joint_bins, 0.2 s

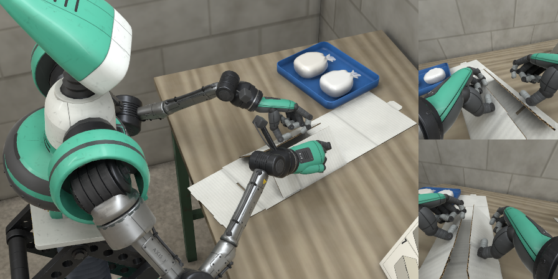R joints 32 30 -33 114 24 -56 58, 558 -39 63, 23 55 -81, 97 -7 23, 25, tips 20 19 106, 17 74 108, 6 44 74, -10 40 66, -22 39 60. L joints 25 17 -23 114 22 -61 43, 559 36 63, 22 -54 -81, -97 -5 -23, 11, tips 16 -32 103, 18 -71 108, 6 -44 70, -10 -40 63, -21 -39 56. Torso joints 230. Base. Camera 42 -1211 1253, 17 73 -66, 96 -27 -5

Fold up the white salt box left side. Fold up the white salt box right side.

128 128 128 128 128 128 128 68 127 128 128 128 128 128 128 128 128 128 128 128 128 128 128 128 128 128 128 128 128 128 22 127 133 130 128 127 129 128 128 127 128 128 127 128 127 127 128 128 128 128
